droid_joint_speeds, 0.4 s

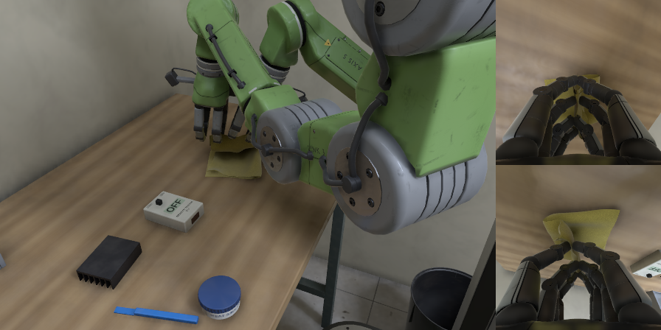R joints -17 -37 53 111 127 129 39, 419 -120 72, 42 2 -91, -31 94 -12, 0, tips 18 -17 146, 18 -2 146, -18 6 148, -18 -5 148. L joints -38 2 58 56 128 134 -84, 483 -106 66, 16 -8 -98, 31 -94 13, 0, tips 18 3 147, 18 -6 148, -18 -9 146, -18 7 147. Torso joints 606. Camera 70 523 462, 39 -75 -54, -90 -44 -3

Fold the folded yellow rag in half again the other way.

[-0.26, 0.03, -0.27, 0.03, -0.01, -0.31, 0.34, 1.00, 0.000, 0.009, -0.004, 0.000, -0.013, -0.008, 0.000, -0.012, -0.008, 0.000, 0.013, -0.007, 0.08, -0.21, -0.12, 0.26, 0.24, -0.23, 0.13, 1.00, 0.000, 0.000, 0.000, 0.000, 0.000, 0.000, 0.000, 0.000, 0.000, 0.000, 0.000, 0.000, 0.000]
